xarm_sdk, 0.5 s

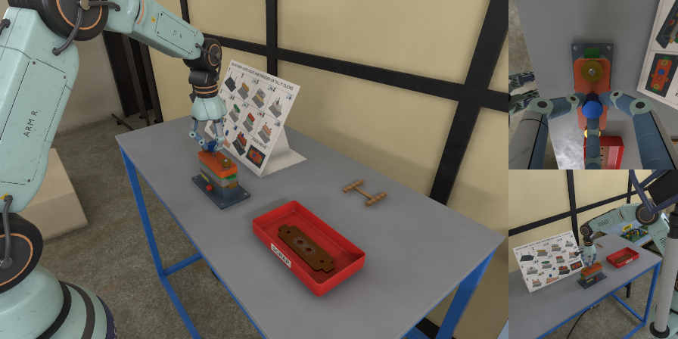R 451 291 142, 0 1 -100, 93 -38 0, 21, tips 0 -19 145, 16 8 145, -17 9 145. Base. Camera 201 -495 568, 36 76 -53, 89 -45 -4
arm.set_servo_cartesian([450.8, 290.5, 142.1, -179.9, -0.7, 67.7])
arm.set_gripper_position(126)
arm.move_thumb(0.0, -18.9, 145.2)
arm.move_index(15.6, 8.4, 145.4)
arm.move_middle(-16.5, 9.2, 145.0)
base.move(0.0, 0.0, 0.0)

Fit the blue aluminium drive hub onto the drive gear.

arm.set_servo_cartesian([450.5, 290.7, 136.1, -179.9, -0.7, 67.7])
arm.set_gripper_position(36)
arm.move_thumb(0.0, -4.5, 138.3)
arm.move_index(0.0, -2.6, 135.9)
arm.move_middle(-1.7, -2.5, 136.0)
base.move(0.1, -0.1, 0.0)
